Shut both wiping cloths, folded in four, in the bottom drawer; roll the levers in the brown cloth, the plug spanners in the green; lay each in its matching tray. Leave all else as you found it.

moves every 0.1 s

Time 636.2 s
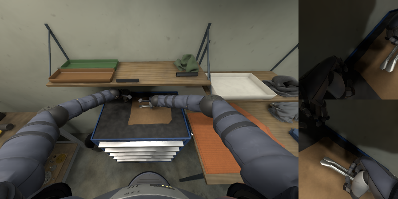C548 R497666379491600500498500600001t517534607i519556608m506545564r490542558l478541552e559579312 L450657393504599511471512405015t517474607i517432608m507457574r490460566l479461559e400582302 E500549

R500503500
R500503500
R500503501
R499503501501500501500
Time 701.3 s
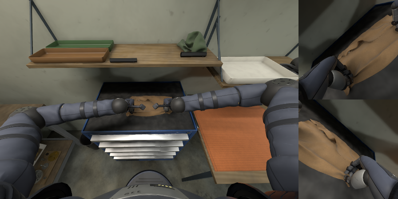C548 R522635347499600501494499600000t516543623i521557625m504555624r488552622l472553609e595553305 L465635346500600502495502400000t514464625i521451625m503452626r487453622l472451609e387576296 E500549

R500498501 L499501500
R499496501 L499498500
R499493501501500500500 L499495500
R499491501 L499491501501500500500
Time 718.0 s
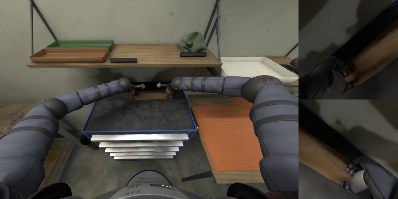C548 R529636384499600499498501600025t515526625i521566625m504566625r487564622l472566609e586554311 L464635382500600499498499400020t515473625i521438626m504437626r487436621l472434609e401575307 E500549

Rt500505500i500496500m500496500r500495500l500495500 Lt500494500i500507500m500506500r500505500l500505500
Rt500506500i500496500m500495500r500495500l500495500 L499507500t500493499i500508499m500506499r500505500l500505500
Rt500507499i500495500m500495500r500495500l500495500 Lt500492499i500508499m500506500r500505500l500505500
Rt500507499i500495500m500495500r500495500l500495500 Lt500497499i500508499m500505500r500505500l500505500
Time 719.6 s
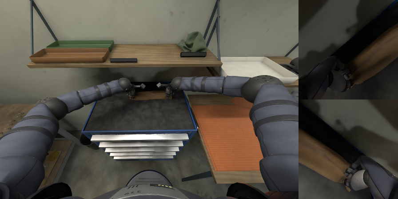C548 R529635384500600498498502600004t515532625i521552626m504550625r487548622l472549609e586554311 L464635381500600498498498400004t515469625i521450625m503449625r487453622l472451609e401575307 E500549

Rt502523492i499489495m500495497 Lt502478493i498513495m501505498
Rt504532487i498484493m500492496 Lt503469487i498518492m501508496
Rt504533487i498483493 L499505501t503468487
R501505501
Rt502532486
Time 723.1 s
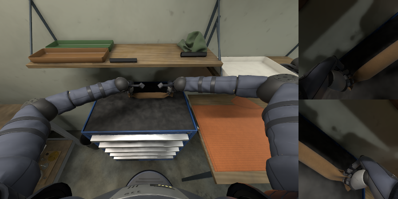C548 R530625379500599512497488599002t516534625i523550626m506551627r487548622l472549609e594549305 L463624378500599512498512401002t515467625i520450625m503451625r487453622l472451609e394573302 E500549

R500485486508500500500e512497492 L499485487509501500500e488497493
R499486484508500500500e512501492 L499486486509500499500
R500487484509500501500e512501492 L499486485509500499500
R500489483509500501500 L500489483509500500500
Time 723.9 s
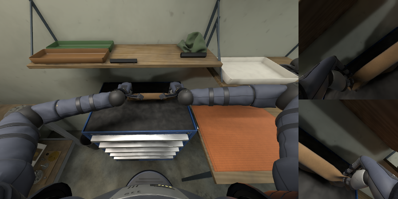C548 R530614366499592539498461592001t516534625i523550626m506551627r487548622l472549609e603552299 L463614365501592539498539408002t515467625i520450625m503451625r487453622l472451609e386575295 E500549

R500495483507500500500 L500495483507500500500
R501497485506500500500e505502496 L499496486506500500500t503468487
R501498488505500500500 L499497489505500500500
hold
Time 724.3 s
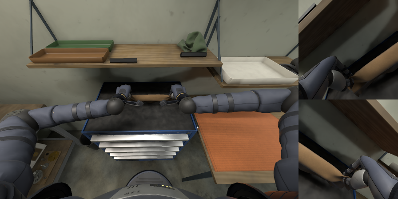C548 R530611360499588547498452588001t516534625i523550626m506551627r487548622l472549609e605553297 L463611359501588548498548412002t515467625i520450625m503451625r487453622l472451609e383577293 E500549

Lm502508496
L500500500
R500500499
hold
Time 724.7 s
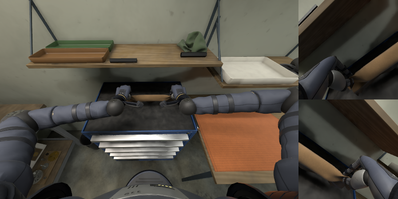C548 R530612360499588548498452588001t516534625i523550626m506551627r487548622l472549609e605553297 L463611359501588548498548412002t516467625i520450625m504450625r487453622l472451609e383577292 E500549

hold
hold
hold
hold
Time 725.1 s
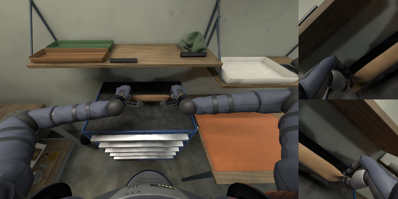C548 R530612360499588548498452588001t516534625i523550626m506551627r487548622l472549609e605553297 L463611359501588548498548412002t516467625i520450625m505450625r487453622l472451609e383577293 E500549

hold
hold
hold
hold
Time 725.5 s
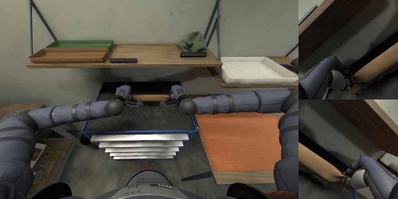C548 R530612360499588548498452588001t516534625i523550626m506551627r487548622l472549609e605553297 L463611359501588548498548412002t516467625i520450625m505450625r487453622l472451609e383577293 E500549

hold
hold
hold
hold
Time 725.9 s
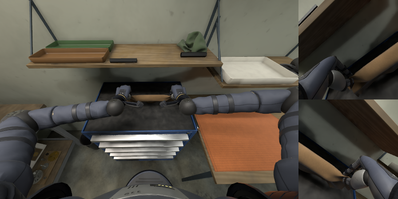C548 R530612360499588548498452588001t516534625i523550626m506551627r487548622l472549609e605553297 L463611359501588548498548412002t516467625i520450625m505450625r487453622l472451609e383577292 E500549

hold
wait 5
R500496494 L499495495
R500492489 L499491490
R501487485499500500500 L500487485499500500500e496491501
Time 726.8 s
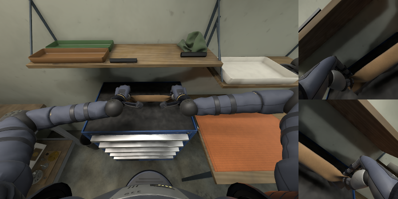C548 R530610357499588547498453588001t516534625i523550626m506551627r487548622l472549609e606553296 L463609356501588548498548412002t516467625i520450625m505450626r487453622l472451609e383576292 E500549

R501484482 L500484482e497491501
R500480481499500500500 L500479482499500500500e497490501
R500477481 L500476482498500500500e499489502
R500474484499500500500 L500474484
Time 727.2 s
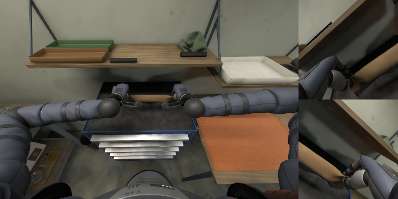C548 R530602350499589546498454589001t516534625i523550626m506551627r487548622l472549609e608549294 L463601350501589546498546411002t516467625i520450625m505450625r487453622l472451609e381572293 E500549

R499472486498500501500 L500472487499500501500
R499470489e503480495 L499470490499500501500
R499469492499500500500 L499469493499500500500
R500468494 L498469495499500500500
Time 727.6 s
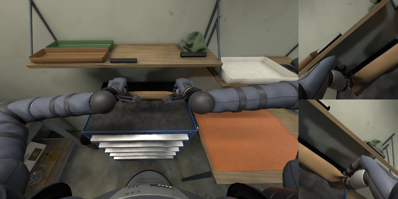C548 R529588345498590545498455590001t516534625i523550626m506551627r487548622l472549609e610542292 L463587345501589545498545411002t516467625i520450625m505450625r487453622l472451609e381566294 E500549

R500468495499500499500 L497469496499500500500
R499468497 L498469497499500500500
R499468499498499500500e501481494 L498469499498500500500e501480505
R500468499e501479492 L498469500e500479505
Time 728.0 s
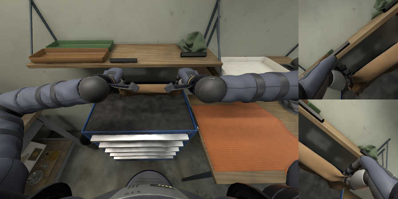C548 R529575344499590543497457590001t516534625i523550626m506551627r487548622l472549609e611534289 L462574344501590543498543410002t516467625i520450625m505450625r487453622l472451609e381559296 E500549

R500468499499500500500 L498469500499500500500
R499470499499500500500 L498471500499500500500
R498473500499500500500 L498473501
R498479501499500500500 L498479501499499500500
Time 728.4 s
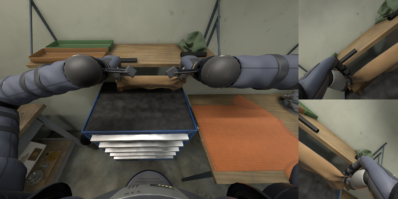C548 R529562344498591541497459591001t516534625i523550626m506551627r487548622l472549609e610527287 L461562345501591542498542409002t516467625i520450625m505450625r487453622l472451609e382552298 E500549

R498485502 L499485501
R499492501 L500492500
R500497500 L500497500
hold
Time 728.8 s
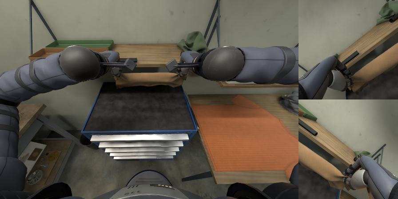C548 R528560344499591541497459591001t516534625i523550626m506551627r487548622l472549609e610526287 L461560345501591541498541409002t516467625i520450625m505450625r487453622l472451609e383550298 E500549

hold
L499499499
hold
R501499499 L500498499
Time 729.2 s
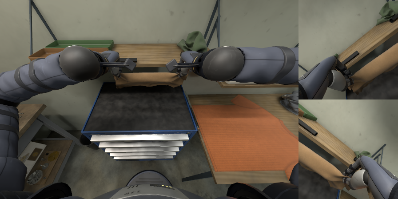C548 R528560344499591541497459591001t516534625i523550626m506551627r487548622l472549609e610526287 L461560345501591541498541409002t516467625i520450625m505450625r487453622l472451609e383550298 E500549

R501494499e500493499 L500494499e499493499
R501487499e500486499 L500487500e499486499
R500480499e500480500 L500480499e499480499
R500475499e500477499 L499475499e500476500
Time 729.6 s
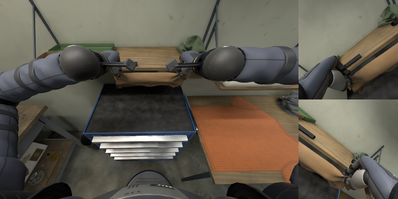C548 R528559344499591541497459591001t516534625i523550626m506551627r487548622l472549609e610527287 L461559345501591541498541409002t516467625i520450625m505450625r487453622l472451609e383551298 E500549

R500472499e500476499 L499472499e500475500
R500474499e500477499 L500474499e500476500
R500477500e500478499 L500478499e500479500
R501481500e500481500 L500481500e499482500
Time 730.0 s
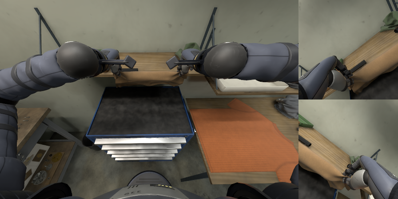C548 R528558344499591541497459591001t516534625i523550626m506551627r487548622l472549609e610525287 L461558345501591541498541409002t516467625i520450625m505450625r487453622l472451609e383550298 E500549

R501479500e500480500 L500479500e499480500
R500478499e500478500 L500478499e499478499
R500477499e500478500 L499478499e499478499
R500478499e500478500 L499479499e499479499
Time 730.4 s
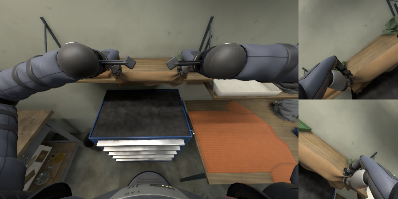C548 R528558344499591541497459591001t516534625i523550626m506551627r487548622l472549609e610525287 L461558345501591541498541409002t516467625i520450625m505450625r487453622l472451609e383549298 E500549

R501482499e500479500 L500482499e499480499
R501488499e500485500 L500488499e499486499
hold
R500499500
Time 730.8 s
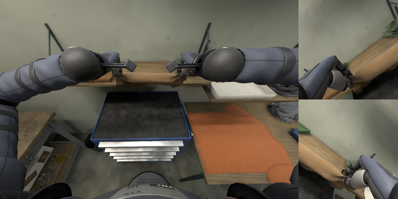C548 R528560344499591541497459591001t516534625i523550626m506551627r487548622l472549609e610525287 L461560345501591541498541409002t516467625i520450625m505450625r487453622l472451609e383550298 E500549

hold
hold
hold
hold
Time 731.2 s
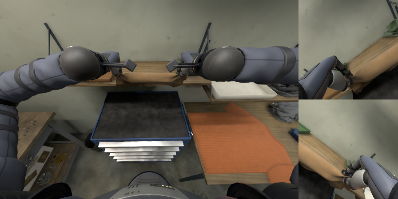C548 R528560344499591541497459591001t516534625i523550626m506551627r487548622l472549609e610525287 L461560345501591541498541409002t516467625i520450625m505450625r487453622l472451609e383550298 E500549

hold
hold
hold
hold
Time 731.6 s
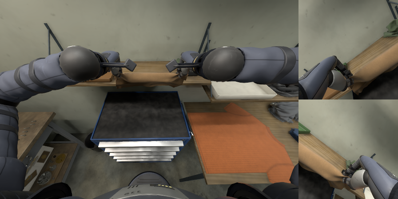C548 R528560344499591541497459591001t516534625i523550626m506551627r487548622l472549609e610525287 L461560345501591541498541409002t516467625i520450625m505450625r487453622l472451609e383550298 E500549

hold
hold
hold
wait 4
B500500501
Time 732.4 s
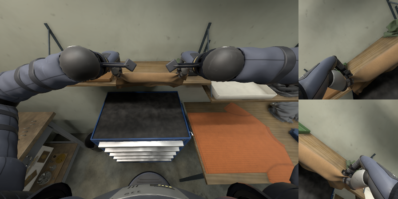C548 R528560344499591541497459591001t516534625i523550626m506551627r487548622l472549609e610525287 L461560345501591541498541409002t516467625i520450625m505450625r487453622l472451609e383550298 E500549

B500500509
B500500525
B500500542
R496499500 L496499499 B500500555
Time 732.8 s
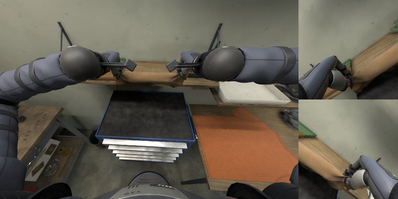C548 R528560344498591541497459591001t516534625i523550626m506551627r487548622l472549609e610525284 L461560345501591541498541409002t516467625i520450625m505450625r487453622l472451609e384550300 E500549

B500500564
L496499499 B500500567
L498499499 B500500565
Rm499489494 B500500557
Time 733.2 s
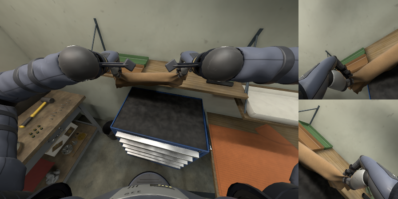C549 R528560344499591541497459591001t516534625i523550626m506551627r487548622l472549609e610525287 L461560345501591541498541409002t515467625i520450625m505450626r487453622l472451609e383550297 E500549

B500500545
B501500529
R503499499 L503499500 B501500513
hold
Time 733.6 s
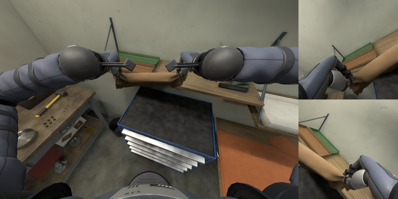C548 R528560344499591541497459591001t516534625i523551626m502549626r487547622l472549609e610525287 L461560345501591541498541409002t515467625i520450625m505450626r487453622l472451609e383550298 E500549

hold
L501499499
R501499498
hold
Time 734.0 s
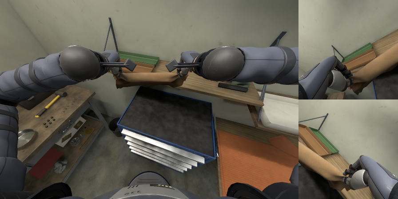C548 R528560344498591541497459591001t516534625i523551626m502549626r487547622l472549609e610525287 L461560345501591541498541409002t515467625i520450625m505450626r487453622l472451609e383550298 E500549

hold
hold
hold
hold
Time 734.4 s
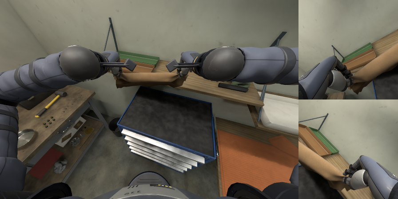C548 R528560344499591541497459591001t516534625i523551626m502549626r487547622l472549609e610525287 L461560345501591541498541409002t515467625i520450625m505450626r487453622l472451609e383550298 E500549

hold
hold
hold
hold
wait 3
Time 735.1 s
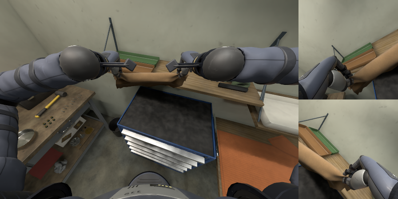C548 R528560344499591541497459591001t516534625i523551626m502549626r487547622l472549609e610525287 L461560345501591541498541409002t515467625i520450625m505450626r487453622l472451609e383550298 E500549

R494499500500501500500 L494499503500501500500
R488499502500502500500 L487499508500503500500
R480499504500504500500 L480499513500505501500
R475498506500505500500 L476500517500506501500
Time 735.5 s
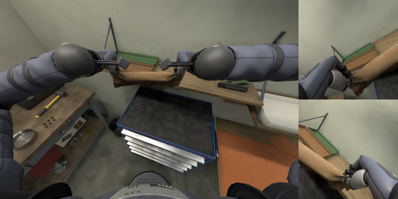C548 R523560345500591541501459591001t516534625i523551626m502549626r487547622l472549609e604523292 L457559348502591541494541409002t515467625i520450625m505450626r487453622l472451609e378551294 E500549

R471497507500506499500 L472500520500506501500
R469497508500506499500e461487523 L471498522500507501500
R469498507500506500500e460489521 L472497523500507501500
R471498507500506500500e461491518 L472497523501507501500
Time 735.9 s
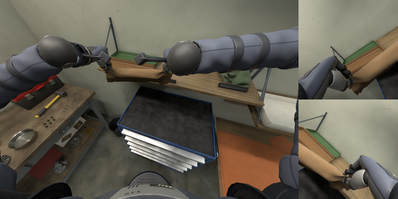C548 R511559349504591541508459591001t516534625i523550626m502549626r487547622l472549609e589519302 L446559357504592540485540410002t515467625i520450625m505450626r487453622l472451609e371553284 E500549

R471499509500506500500e462494516 L472497523501507501500
R471499511499505500500e462496514 L472497523500507501500
R471500511499505500500e464498512 L472498523500506502500
R471499511499505501500e464499510 L472498524500506503500
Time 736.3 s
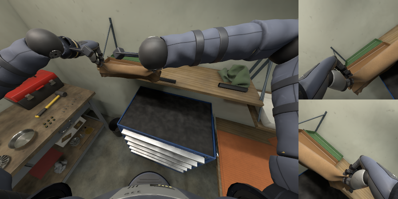C548 R498559353507592539516461590001t516534625i523550626m502549626r487547622l472549609e572517308 L434558368506592540475540412002t515467625i520450625m505450626r487453622l472451609e367553279 E500549

R471499511499505501500e465499508 L473499524500506503500
R472498511499504500500 L475498524500505502500
R474498510499504500500 L477499523500505502500
R477498509499504501500 L480499520500504502500
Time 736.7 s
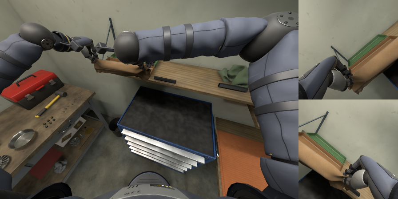C548 R486559358510593536522463590001t516534625i523550626m502549626r487547622l472549609e557517311 L423559378506592538466538414002t516467625i520450625m505450625r487453622l472451609e367553279 E500549

R482498508500503501500 L485499516500503502500
R488498505500502500500 L490499511500503502500
R495498502 L495499506
hold
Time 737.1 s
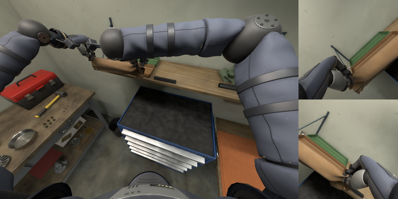C548 R480559361511593535526463589001t516534625i523550626m502549626r487547622l472549609e549518312 L418559383505593538462537415002t516467625i520450625m505451625r487453622l472451609e369553281 E500549

hold
hold
hold
hold
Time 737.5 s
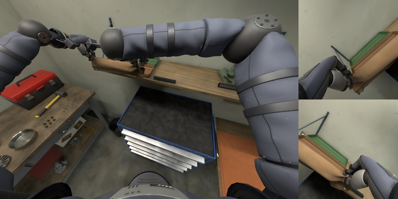C548 R480558361510593535526463589001t516534625i523550626m502549626r487547622l472549609e549518312 L418559384505592538462537415002t516467625i520450625m505451625r487453622l472451609e368553281 E500549

hold
hold
hold
R502499502 L501499502
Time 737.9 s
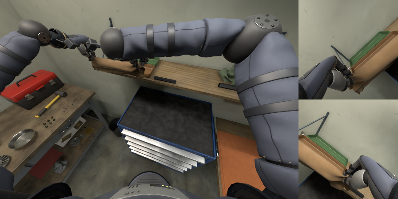C548 R480558361511593535526463589001t516534625i523550626m502549626r487547622l472549609e549518312 L418559384505592538462537415002t516467625i520450625m505451625r487453622l472451609e368553281 E500549

R502499506499500501500 L501499507499500500500
R503500510498500501500 L502499511498500501500
R504501514498500501500 L503499514498500501500
R505501516498500501500 L504500516498499501500
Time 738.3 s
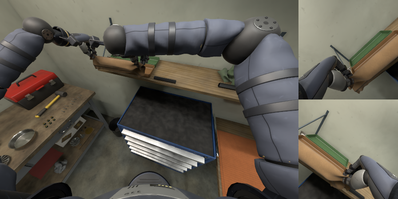C548 R481559365510594533526465590001t516534625i523550626m502549626r487547622l472549609e550519312 L419559388504593536462535414002t516467625i520450625m505451625r487453622l472451609e371553286 E500549

R505500516497500501500e502501500 L504499517497499501500
R505500515497500501500e502501500 L504499517497500501500
R506500515497500501500e502502501 L504500517497500501500
R506502515497500501500 L505501516497499502500
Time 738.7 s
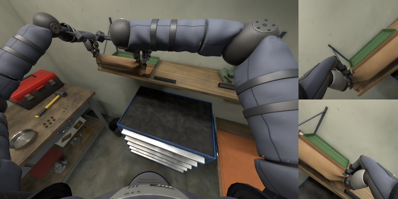C548 R483559372508595529526470592001t516534625i523550626m502549626r487547622l472549609e551520313 L420559395503595531462530412002t516467625i520450625m505451625r487453622l472451609e378551293 E500549

R507503515497500501500 L506502516497499502500
R507505515496499501500 L506505515497500502500
R508506515496500501500 L505506515497500502500
R508508515496500501500 L505506515497499502500
